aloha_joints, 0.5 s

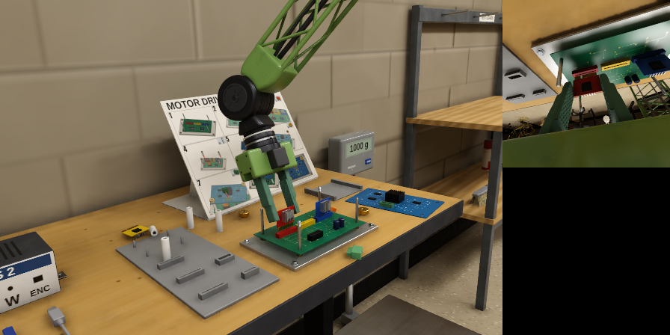R joints -6 56 82 14 63 -157, 909 142 856, -36 17 -92, -42 -91 0, 45. Torso joints 662. Base. Camera 649 840 1157, 41 -88 -26, -91 -41 -5
[-0.106, 0.981, 1.427, 0.238, 1.104, -2.745, 0.43, 0.662, 0.000, 0.000, 0.000]

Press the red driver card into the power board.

[-0.106, 0.994, 1.429, 0.241, 1.090, -2.749, 0.34, 0.662, 0.000, 0.000, 0.000]
